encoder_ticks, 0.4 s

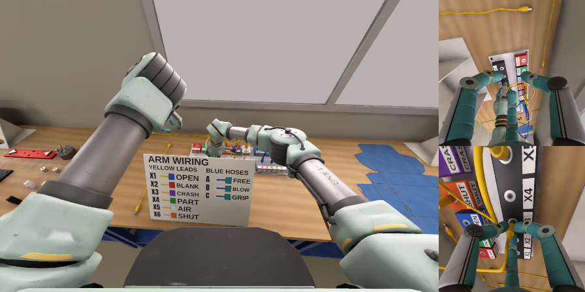R joints 76 1 -101 55 -124 76 76, 616 23 62, 17 6 -98, -77 63 -9, 8, tips 0 -14 143, 10 6 143, -9 5 142. L joints 107 -18 126 65 50 84 -46, 655 221 250, 14 -17 -98, 94 33 7, 38, tips 0 27 146, 24 -13 147, -24 -13 147. Torso joints 498. Base. Head 0 46. Camera 110 1 684, 69 0 -72, 0 -100 0
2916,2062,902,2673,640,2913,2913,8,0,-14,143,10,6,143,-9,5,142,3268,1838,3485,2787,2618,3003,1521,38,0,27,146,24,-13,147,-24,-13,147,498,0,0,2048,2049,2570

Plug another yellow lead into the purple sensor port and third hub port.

2917,2062,903,2673,641,2914,2912,42,0,-29,147,25,15,147,-26,15,147,3268,1839,3484,2785,2617,3004,1522,38,0,27,146,24,-14,146,-24,-13,147,498,0,0,2048,2049,2570
